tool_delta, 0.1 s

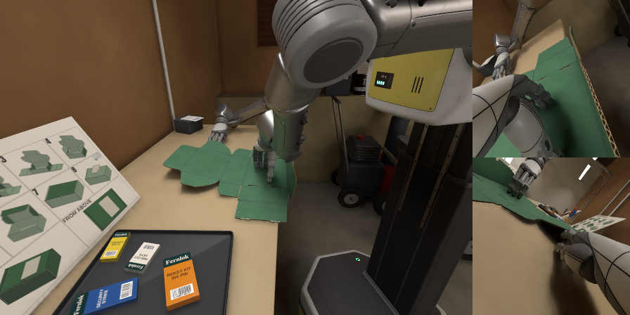R -95 449 1023, -7 92 -40, -16 -40 -90, 37, tips 31 105 101, 29 154 105, 5 162 115, -19 156 105. L 91 396 705, -1 100 1, 14 1 -99, 85, tips 10 0 133, 25 -101 136, 7 -101 135, -11 -101 132. Camera 1263, -2 43 90, 100 4 0

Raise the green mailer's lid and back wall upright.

R499506497500500500501t500500500i501501499m500504495r500500500 L501501510500501500499t500498500i500500500m500497501r500500500
